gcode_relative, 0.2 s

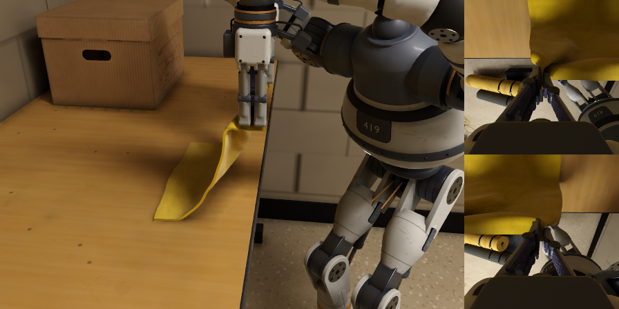R 285 -147 204, 0 0 -100, -71 -71 0, 6. L 443 10 203, 0 0 -100, -71 -71 0, 4. Camera 901 547 494, -54 -70 -46, -79 61 0

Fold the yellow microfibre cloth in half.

T1 G91 G1 X0.5 Y0.2 Z-2.0 A0.4 B0.4 C0.0 S4.0
T2 G91 G1 X-0.8 Y0.0 Z-0.2 A0.0 B0.0 C0.0 S2.1
